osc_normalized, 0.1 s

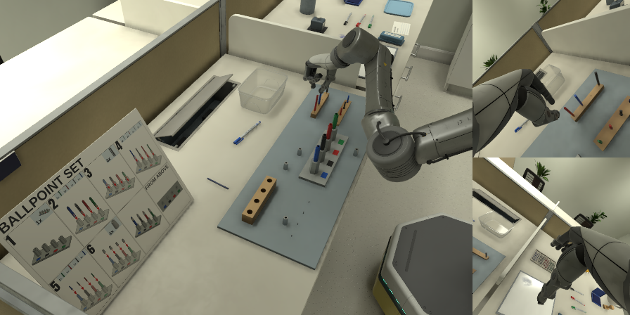R 605 -320 417, 0 0 -100, 100 0 0, 104, tips 9 -10 133, 25 112 135, 7 113 135, -11 113 131. L 664 29 138, 5 -2 -100, -94 34 -5, 6, tips 16 -34 134, 17 -67 136, 7 -46 79, -10 -44 71. Base. Camera 395 1125 865, 33 -65 -69, -89 -46 1

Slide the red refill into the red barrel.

[0.000, 0.000, 0.000, 0.000, 0.000, 0.000, -1.00, 0.000, 0.000, 0.000, 0.000, 0.000, 0.000, 0.000, 0.000, 0.000, 0.000, 0.000, 0.000, 0.001, -0.002, -0.011, 0.000, 0.000, 0.000, 0.88, 0.000, 0.000, 0.000, 0.000, 0.000, 0.000, 0.000, 0.000, 0.000, 0.000, 0.000, 0.000, 0.000, 0.000, 0.000]
